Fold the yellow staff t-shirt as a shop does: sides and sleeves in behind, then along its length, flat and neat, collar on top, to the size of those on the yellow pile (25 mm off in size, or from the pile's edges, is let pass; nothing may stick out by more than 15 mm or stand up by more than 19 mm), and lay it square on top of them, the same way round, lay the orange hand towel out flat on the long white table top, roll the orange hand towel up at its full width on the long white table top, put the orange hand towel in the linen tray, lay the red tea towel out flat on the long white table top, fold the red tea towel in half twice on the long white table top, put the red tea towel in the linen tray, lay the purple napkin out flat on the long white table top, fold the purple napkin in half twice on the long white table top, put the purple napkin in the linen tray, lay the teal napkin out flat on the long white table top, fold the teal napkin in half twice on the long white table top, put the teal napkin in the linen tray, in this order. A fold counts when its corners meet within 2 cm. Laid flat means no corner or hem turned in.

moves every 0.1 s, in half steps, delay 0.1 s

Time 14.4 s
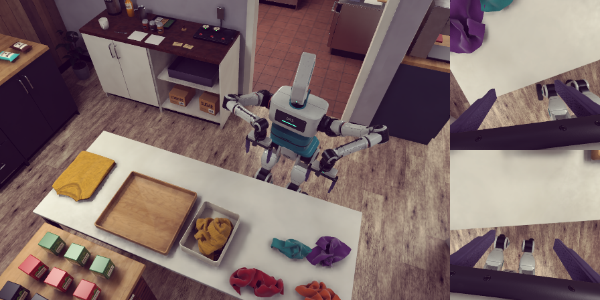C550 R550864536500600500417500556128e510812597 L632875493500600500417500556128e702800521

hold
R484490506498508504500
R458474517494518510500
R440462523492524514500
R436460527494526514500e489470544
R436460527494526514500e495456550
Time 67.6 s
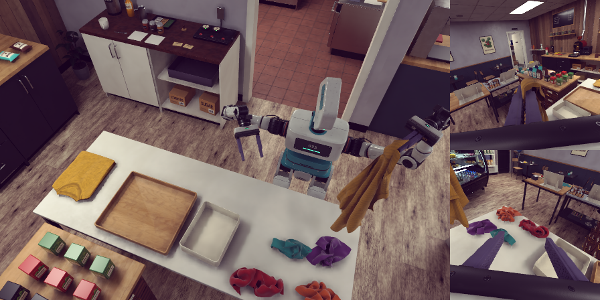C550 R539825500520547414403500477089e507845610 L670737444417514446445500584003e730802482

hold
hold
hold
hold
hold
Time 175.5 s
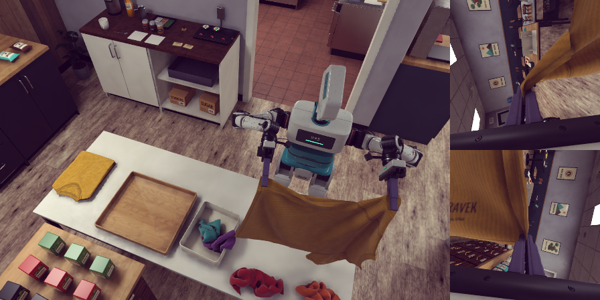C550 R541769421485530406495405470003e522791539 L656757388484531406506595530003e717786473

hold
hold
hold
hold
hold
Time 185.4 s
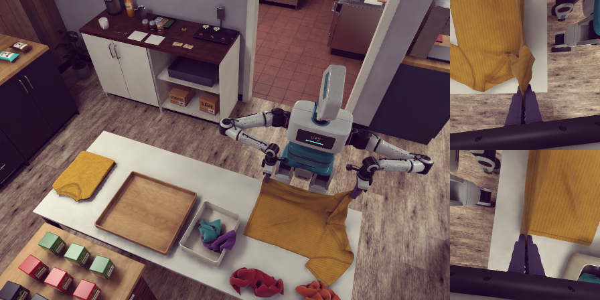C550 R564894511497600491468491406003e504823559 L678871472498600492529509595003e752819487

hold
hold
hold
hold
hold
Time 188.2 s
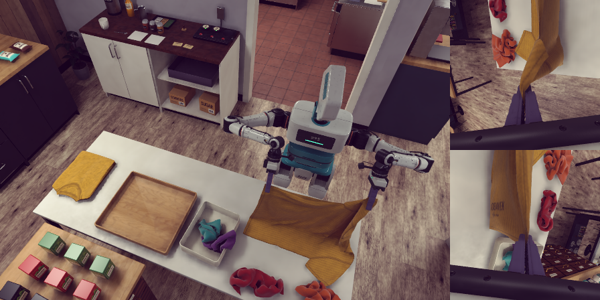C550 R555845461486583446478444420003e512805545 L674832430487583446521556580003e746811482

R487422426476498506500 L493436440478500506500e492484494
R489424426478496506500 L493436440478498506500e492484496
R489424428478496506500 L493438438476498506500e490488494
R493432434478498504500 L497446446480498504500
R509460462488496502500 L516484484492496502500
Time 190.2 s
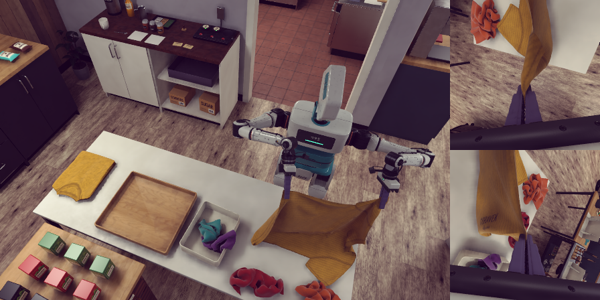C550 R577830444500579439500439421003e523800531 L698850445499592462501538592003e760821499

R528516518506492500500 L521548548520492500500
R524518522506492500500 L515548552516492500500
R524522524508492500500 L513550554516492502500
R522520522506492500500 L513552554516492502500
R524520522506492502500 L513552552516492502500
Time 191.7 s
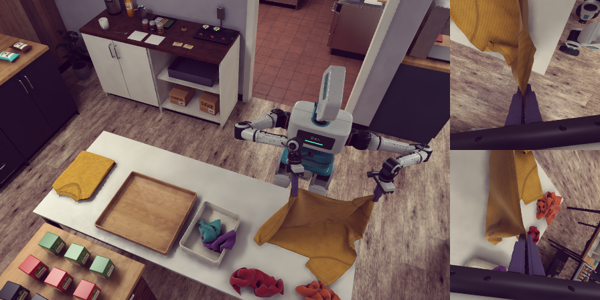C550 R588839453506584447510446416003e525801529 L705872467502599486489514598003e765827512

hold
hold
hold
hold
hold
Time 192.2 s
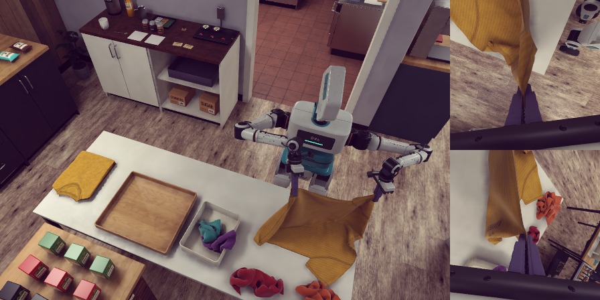C550 R588839453506584447510446416003e525801529 L705872467502599486489514598003e765827512

hold
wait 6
R496510526506502500500e492492508 L502504518508502502500
R495520550510504500500 L503508534516504502500e502504510
R495522560510504502500 L503510540518506502500
R495524558512504502500 L505510540518506500500
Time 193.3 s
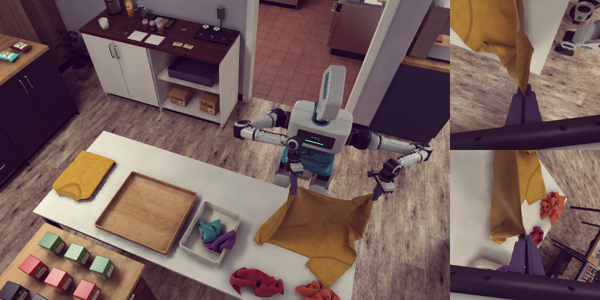C550 R588842460505587450508450414003e522801532 L705873472501600493491507599003e766827514

R495524556514506500500 L505510540518504500500
R493526558514506500500 L503510542520504502500
R493524560512504500500e486496516 L503510542520506502500
R493524560512504502500 L505510540518506500500e500504506
R495524560512506502500 L503510540518504500500
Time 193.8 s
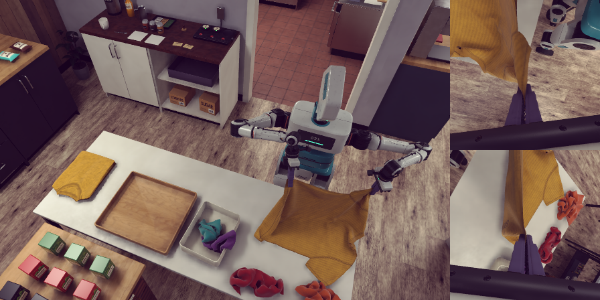C550 R586848476503591459504459409003e519801536 L707875483500599511496489599003e766827516

R495524558512506500500 L503508538518504502500
R495520558512506500500 L505508538520506502500
R495522558514504502500 L503510540520506502500
R495524558514504502500 L503508540518504500500
R495522554512506500500 L503506536516504500500
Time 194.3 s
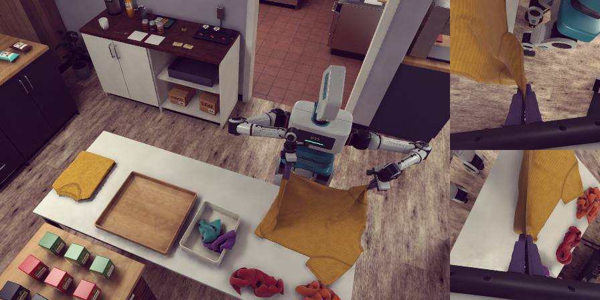C550 R585854492500595470500470405003e516803539 L708878493500596528501472596003e767828517

R497514534 L502504522510504500500
L502502508
hold
R500500500
hold
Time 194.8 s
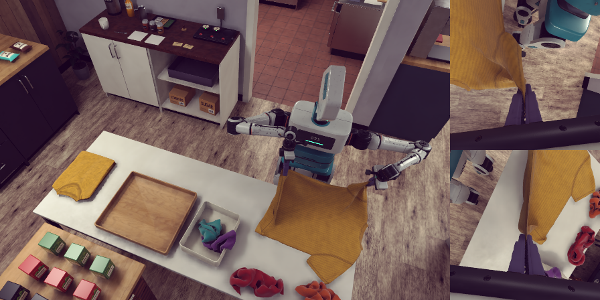C550 R584857498499596473498473404003e515803540 L708879497501594533503467594003e767828518

hold
hold
hold
hold
hold
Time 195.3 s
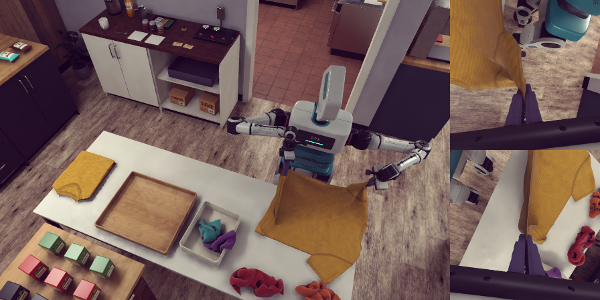C550 R584857498499596473498473404003e515803540 L708879497501594533503467594003e767828518

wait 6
R486524516508504500500e490506510 L486504498502504500500
R473546532516510498500e480520522 L472510494502510500500
R465556537518512498500e476530526 L466512495500512500500
R465556537518512498500 L466510495500510502500
R469556537516512500500 L468510495500510502500
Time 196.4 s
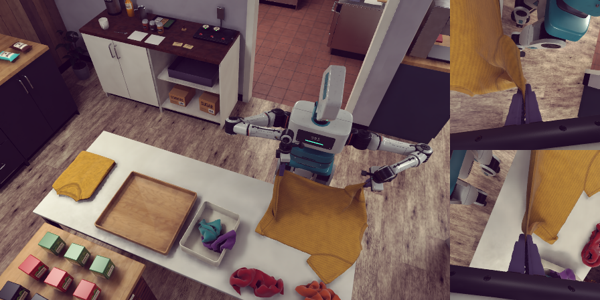C550 R578867505499599484491484402003e510809546 L702881496504594534509466594003e764826508

R469556537516512500500 L468512495500512500500
R467554537518510498500 L468512495500512500500
R467554535518510498500 L468510495500512502500
R479554534516512498500 L474508490498510502500
R493554536514512498500 L482506486498510502500
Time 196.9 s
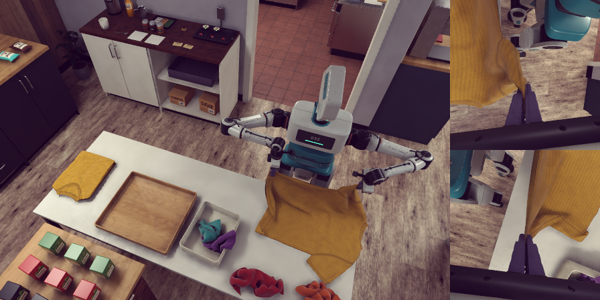C550 R570882515500600500480500402003e506819554 L694884495507594533520466592003e758825497

R497554536512512498500 L484506484498512502500e484490474
R497552536512512496500 L484506484498512500500
R497552534514510496500 L484504486496512500500
R497554534514510496500 L486506486496512502500
R497554534512512496500 L484506484498512502500
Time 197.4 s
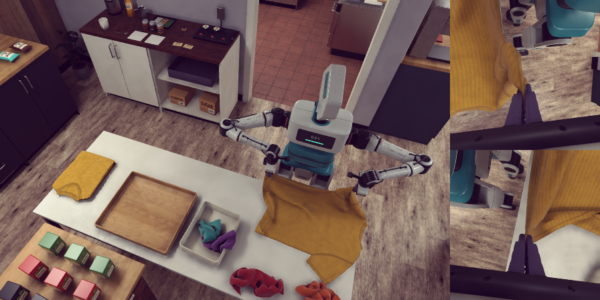C550 R569897525504599513470513406003e504826558 L689885491510595530530468590003e754823490

R497548532512512496500 L484504486498510500500
R498530520 L490502492498506500500
R498510506502502500500
hold
R500498500
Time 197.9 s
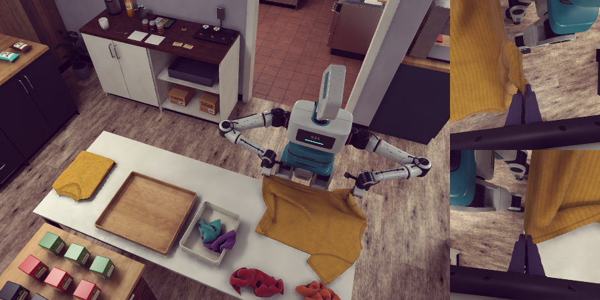C550 R568906530508598519464520409003e503829561 L687886488511595528535470589003e751823486

hold
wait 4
L500498500
R498502492506500498500 L494504482502500500500
R494508478514500496500 L483512452506500498500e469496467
R489512466520500494500 L475518430508500496500e457494453
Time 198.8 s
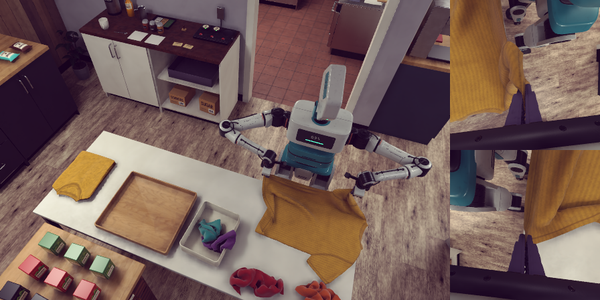C550 R568906529509597522465523409003e504830558 L686887486511595530535468588003e748823483

R487512464522500492500e511502462 L473520422508500498500e451498453
R487512466518500492500 L475526428506500498500
R487516466512500496500 L477534436508500496500
R487522466510500496500 L477540440508502496500
R487524466510500496500 L477540440508502498500
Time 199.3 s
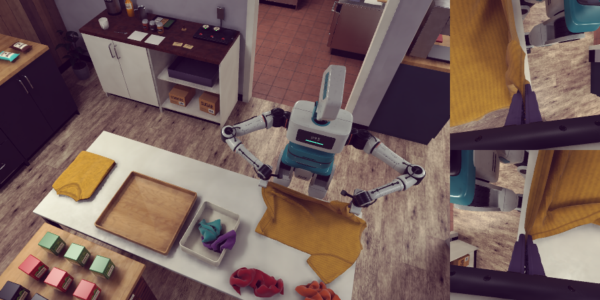C550 R565910519515591538467540415003e508833548 L679894466515591539534459585003e734825470

R488526470510500496500 L479544446508500498500
R490532474510500498500 L483554454508500496500
R492534476510500498500 L485562460510500496500
R492536478510500496500 L485564462510500496500e440528477
R492534482508500496500 L488560470508500496500
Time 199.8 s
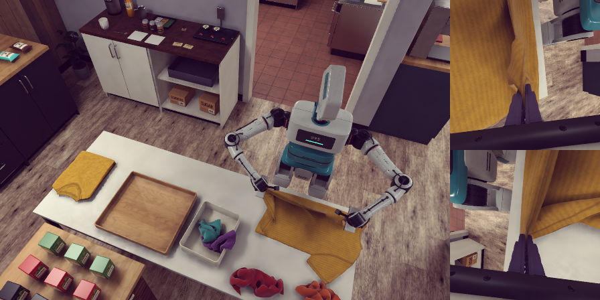C550 R562918512518586547469551420003e513838540 L673908453518586548532449580003e717832462

R494532488506500498500 L492556480506500498500
R496530492504500500500 L496554486504500498500
R498530494506500498500 L498554488504500498500
R498524496e512508486 L496542492
R498512498 L498520496
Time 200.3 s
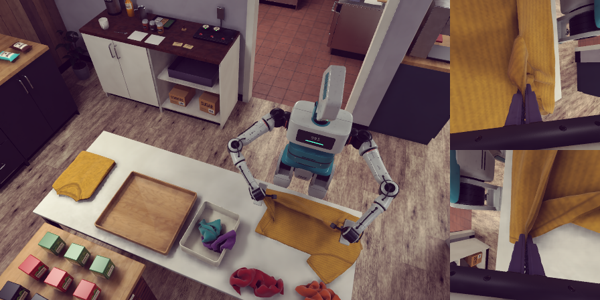C550 R561927509521582553470557423003e517843535 L672923448520582553530443576003e706841460

L500502498500500500500
hold
hold
L500500502
hold
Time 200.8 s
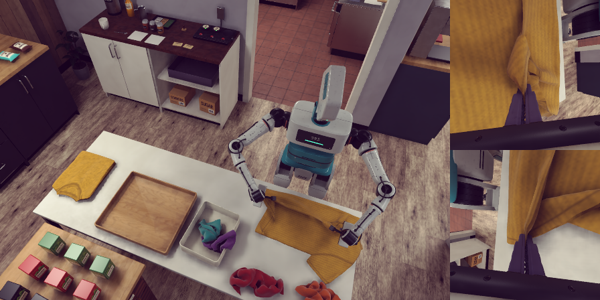C550 R560927509521583552470556423003e517843535 L671924448520582553530443577003e706841460

R504490506 L504484512498500500500
R508474516494500502500 L511454532496500502500
R510462524490500504500 L517432548494500502500e572454515
R510458526490500504500 L517426554494500502500e570454519
R510460524492500502500 L517426552496500502500e564460523
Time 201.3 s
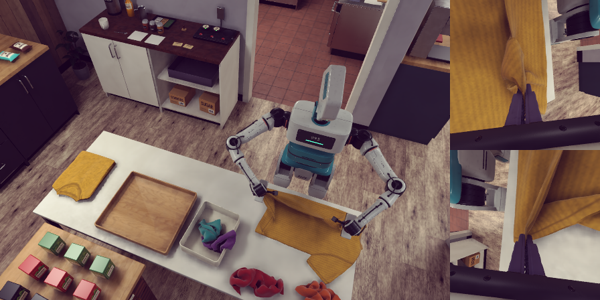C550 R562920513518586547468550420003e512838541 L674912457519586548532448580003e720832463

R510460524492500502500 L519426552496500502500e558466525
R512464530492500502500 L521436558496500502500e558470529
R515474540494500504500 L525456572e557484533
R517480546494500504500 L529470578500500500500e555490535
R519482546492500502500 L529474578e553492537
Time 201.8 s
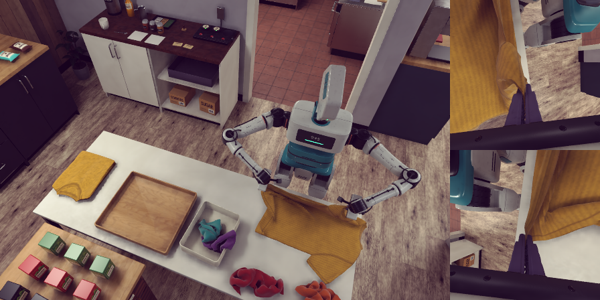C550 R566912522515590540467543416003e507833549 L681897474518588544533453582003e736826472

R517482548492500502500 L529474578500500502500e551494539
R515480548492500502500 L529472578
R515490546494500502500 L529488578
R515506544 L527514574506500498500
R513516544 L523530572512500496500
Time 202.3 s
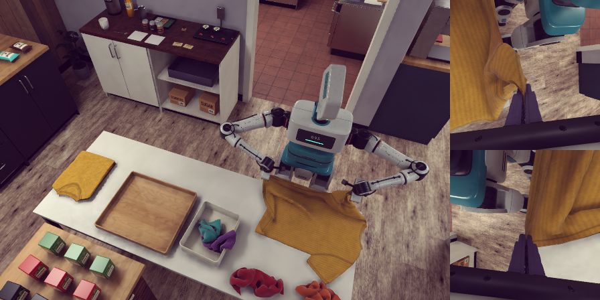C550 R571909535513593534466536413003e504831558 L689894495517588544533453582003e749826483

R511518542 L523534572512500496500
R511518542 L523534572510500496500
R513518544 L523534572510500496500
R511514534 L519526556508500498500
R504506516 L508512526
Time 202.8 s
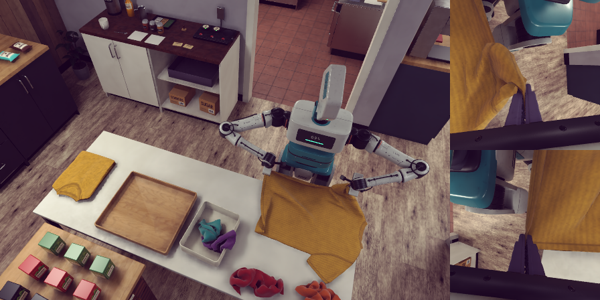C550 R574914546514593534466537413003e503834563 L695903513521583552531444577003e752829488

R500502504
hold
hold
hold
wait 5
R506512496502500500500 L504524494502500498500
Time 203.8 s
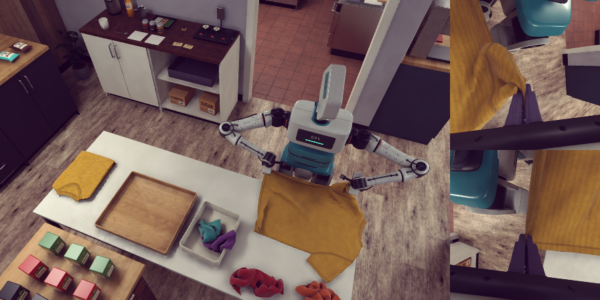C550 R574914547514593534466537413003e503834563 L695903514520583552531444577003e753829488

R510524490506500498500 L506548488
R512530488508500498500 L508558484500500500500
R512528488506500498500 L506552480e490506488
R504514482504500498500 L493528464
R496500474 L481504444
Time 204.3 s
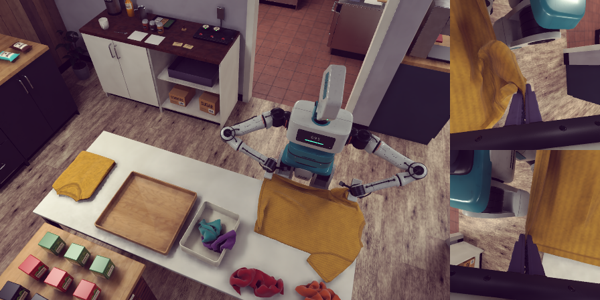C550 R576920543515590540467543416003e506839556 L696916508521582553531443576003e749832484

R492494470502500498500 L477496436
R490494472504500498500 L477496436
R490494470504500498500 L477496436
R492496470504500498500e506492480 L477494436
R490500470504500498500 L475500438e466498471
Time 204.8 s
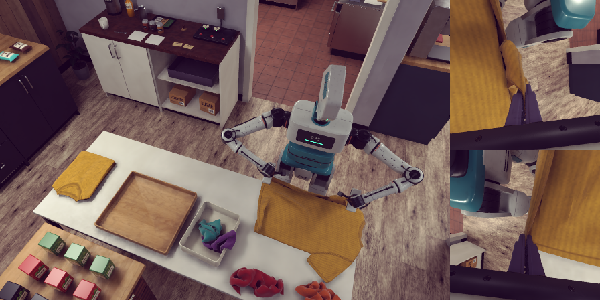C550 R574919535517589543468546417003e507838552 L689914491521582553531443576003e741833476

R487504468506500498500 L475506438e461498469
R487506468506500498500 L475510436
R487508468506500498500 L477508436
R489506468 L477508438
R490508470504500500500 L477510438
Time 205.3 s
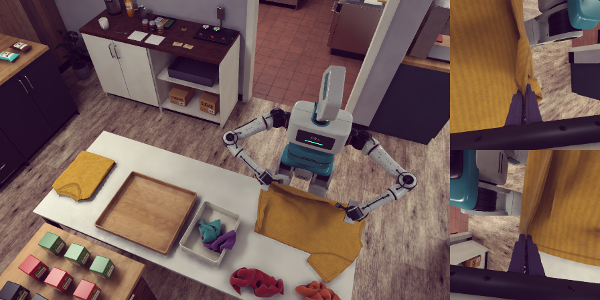C550 R570920526519586547469551420003e509839546 L683916473521582553530443576003e730834468

R490512472506500498500 L475514440500500500500
R490516474508500496500 L477518442502500498500
R492518476508500498500 L477522446502500498500
R492518476508500498500 L477522446502500498500e440514481
R490518476508500498500 L477520446502500500500e434514481
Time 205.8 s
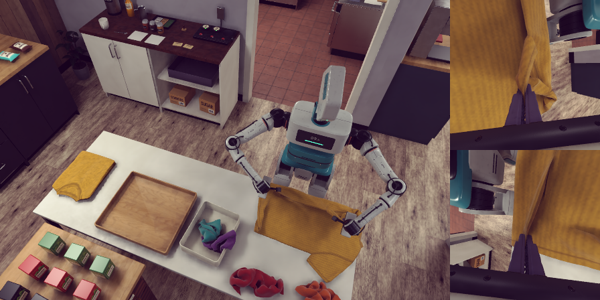C550 R568924519521582554470558424003e514842540 L676921458522580556529440575003e715838462

R492518478508500498500 L479520450502500500500e436516485
R496512486504500498500 L488514470e460514491
hold
hold
L500498500500500500500
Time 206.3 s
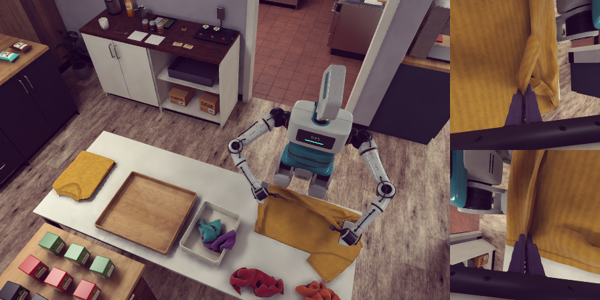C550 R566927516522579556471561426003e516844537 L673924451522580556529439574003e706840461

hold
hold
hold
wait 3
R496498498502500500500 L506496494
R492496496504500498500 L512494488502500498500
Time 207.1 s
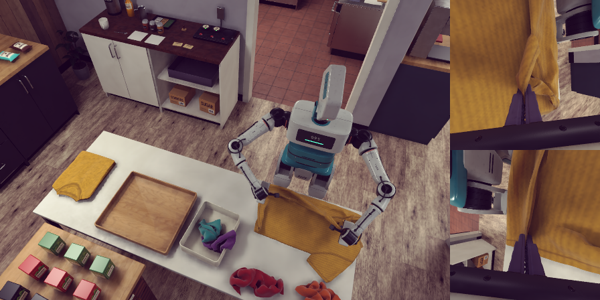C550 R566926516522579557471561426003e516844537 L673924451522579557529439574003e706840461

R490494496504500498500 L514494486504500498500
R490494498 L514494488
R490494498502500500500 L514492486502500500500
R490494498504500500500 L514492488504500498500
L508496492
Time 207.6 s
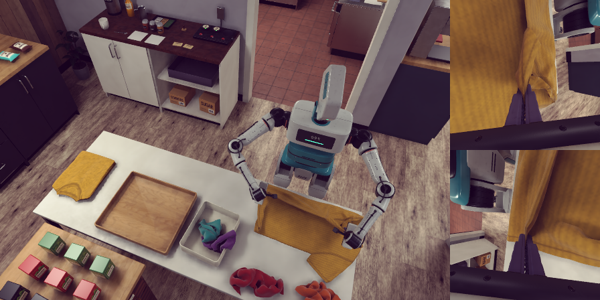C550 R563925515523577559472564428003e516843536 L677922447523577559528437572003e704841460

R498500498
hold
hold
hold
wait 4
L492498490502508500500
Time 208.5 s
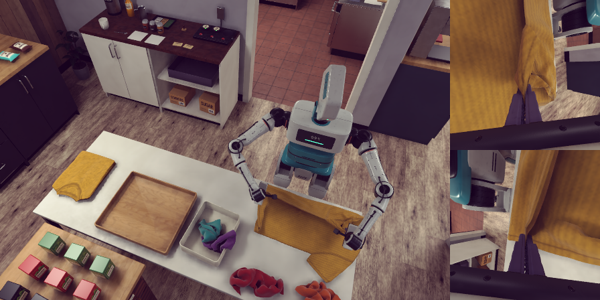C550 R563925515523577559472564428003e517843536 L677922446523577559528436572003e703841460

L482498480504516500500
L478498476504520498500
L480498476504520496500
R500504500502500498500 L480504478504518496500
R502508500504500498500 L482512482504516496500
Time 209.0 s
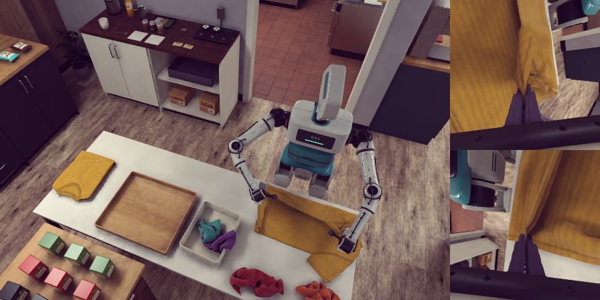C550 R563925515523577560472564429003e517844536 L672921440534574558538433563003e685844460

R502510500504500498500 L484516486504516496500
R502508500504500498500 L488510490504512498500
R502504500 L494504496e434526527
hold
hold
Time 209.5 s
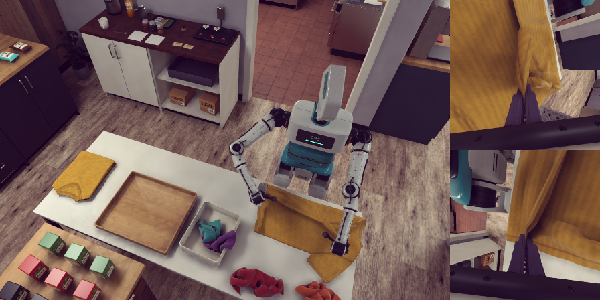C550 R563927515524575562473566430003e518846535 L669924438540572557542430558003e666852466

hold
hold
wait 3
R500498502 L502496502498500500500e546480479
R500494502498500502500 L504488510496498500500e593460462
R502492504496500502500 L506482516496494504500e595458466
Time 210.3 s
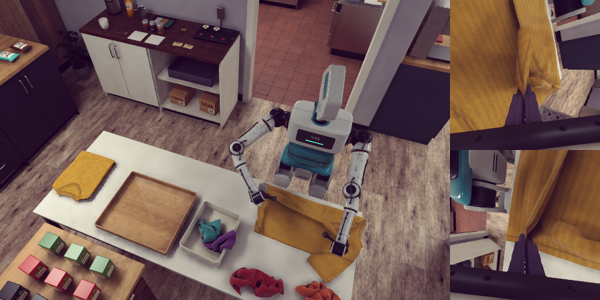C550 R563926515525575562473566430003e518845535 L670923439541572556541431559003e676847462

R502492504 L506482518498494504500e574470481
R500492504498500500500 L506482516498494502500e556476489
R500494504498500500500 L506484516498494502500
R502492502498500502500 L506484516498496502500
R502492504498500502500 L506484514498496502500
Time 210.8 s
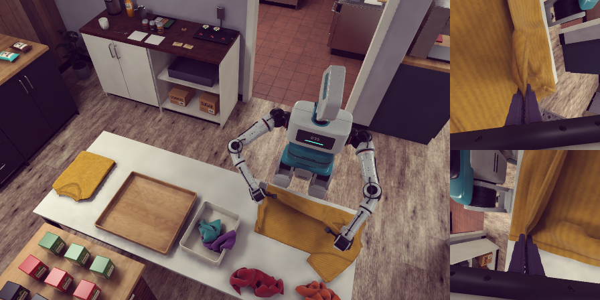C550 R564924516524577559472564428003e516844537 L671918443536575555540434563003e692840459

R500494504496500500500 L506484514498494502500
R502490506496500500500 L508474524494492504500
R502478510492500504500 L517454542490488506500
R504470514488500504500e480470522 L525438556488484508500
R506466518488500504500 L527428564486480508500
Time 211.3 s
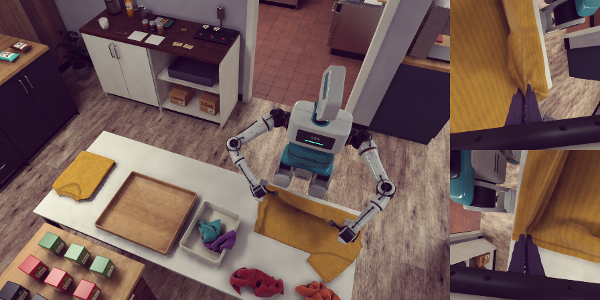C550 R564920518522581554470559425003e512839541 L675910451529580552537440571003e713831461

R506468518488500504500 L527430568488480508500
R508476524488500504500 L529448574492488506500
R512484530490500504500e492492518 L529466578496496504500e569482541
R513488532492500504500e486488526 L529476578498500502500e559486539
R511488532492500502500 L529478578496500502500e555492543
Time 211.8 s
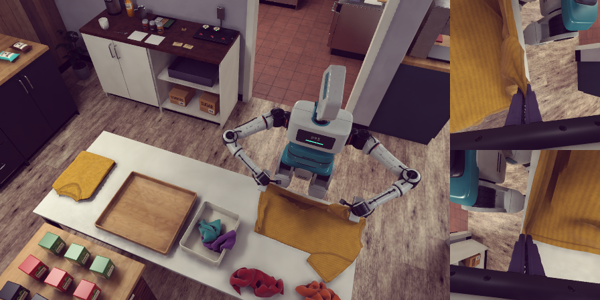C550 R567914525517588545468548418003e508834549 L683896471518587546533451581003e737824473

R513488532490500502500 L529478578496500502500e553494545
R513490532492500504500 L531484575498500500500
R511498532494500504500 L529506572504500498500
R509506532496500502500 L527528570510500496500
R509510532496500500500 L525536568512500496500
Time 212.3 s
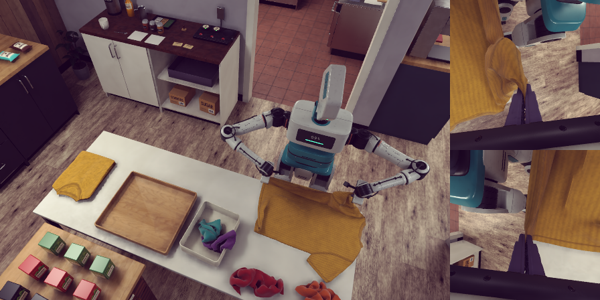C550 R570912533515591538467541415003e505833556 L691894491518588545533452581003e749825483

R511510532496500500500 L525536566510500496500
R511508534496500502500 L525538566510500496500
R509510532 L523540560510500498500
R506516518 L514546530
R502520504504500498500 L504550502
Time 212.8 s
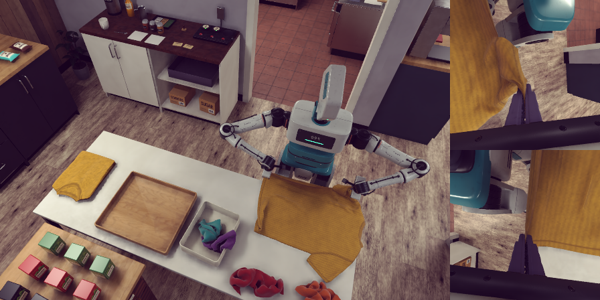C550 R573915542514593535466538414003e504835560 L697905508521582553531443576003e752829488

R500522498506500498500 L500552488
R500522494506500498500 L496548480
R496512484508500496500 L485528454e471502468
R490502472510500496500 L477510428
R487500466510500496500 L471500418
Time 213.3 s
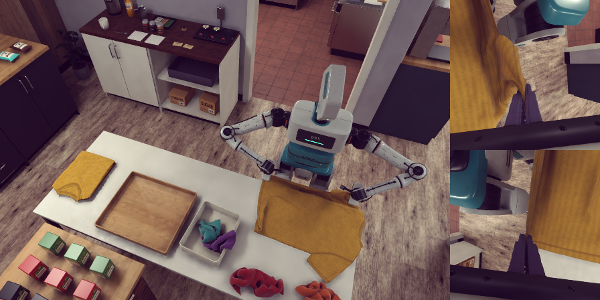C550 R572919540517590541467544417003e506837556 L695916501521582553531443576003e746831480

R489500468510500496500 L471500422
R490502470508500498500 L473504426500500498500
R490506470506500498500 L477508432502500498500
R490506472506500498500 L477510436504500498500e451504465
R490506472506500498500e510500476 L477510436
